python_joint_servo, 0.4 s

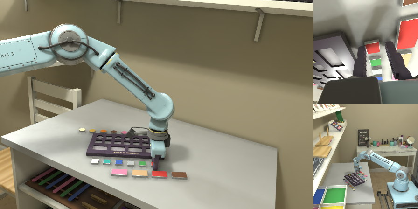R joints 35 68 -24 64 11 62 -19, 521 -470 17, 0 0 -100, -86 -51 0, 33. Torso joints 531. Camera -145 -758 478, 86 39 -34, 45 -89 10
arm.servo_j([0.602, 1.196, -0.417, 1.117, 0.200, 1.082, -0.336])
arm.gripper.move(0.033)
torso.move(0.531)

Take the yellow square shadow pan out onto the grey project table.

arm.servo_j([0.596, 1.170, -0.423, 1.119, 0.183, 1.110, -0.337])
